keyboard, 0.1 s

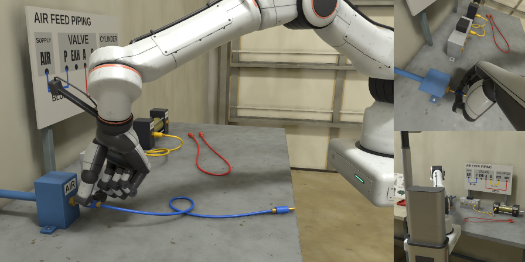R -212 340 673, -36 90 -25, 26 35 90, 0, tips 25 53 154, 28 80 156, 9 64 89, -15 61 79, -31 60 72. Camera 1232, 0 26 97, 100 -1 0

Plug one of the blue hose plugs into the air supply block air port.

-
